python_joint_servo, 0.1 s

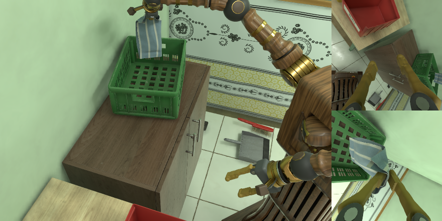R joints 148 43 -5 46 -75 -78 -9, 405 -768 373, -17 -68 -71, -23 -68 70, 2. L joints 152 11 33 123 46 11 3, 472 19 230, 54 -45 -70, 35 -64 68, 50. Torso joints 394. Camera 860 368 1048, -29 -63 -72, -90 43 -1
right.servo_j([2.585, 0.744, -0.080, 0.800, -1.303, -1.369, -0.158])
right.gripper.move(0.002)
left.servo_j([2.649, 0.192, 0.584, 2.149, 0.807, 0.188, 0.047])
left.gripper.move(0.050)
torso.move(0.394)

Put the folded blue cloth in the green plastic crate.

right.servo_j([2.544, 0.814, -0.104, 0.794, -1.314, -1.283, -0.157])
right.gripper.move(0.000)
left.servo_j([2.649, 0.190, 0.584, 2.148, 0.808, 0.187, 0.047])
